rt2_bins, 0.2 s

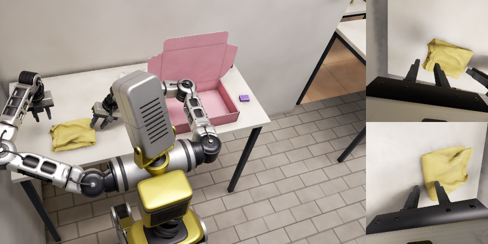R 404 139 45, 3 50 -87, 5 86 50, 38. L 439 342 136, 0 0 -100, -1 -100 0, 36. Base. Camera -536 227 1196, 56 -31 -77, -38 -92 9

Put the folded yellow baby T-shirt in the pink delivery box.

0 129 133 121 128 128 128 159 128 128 128 128 128 128 172 128 128 128
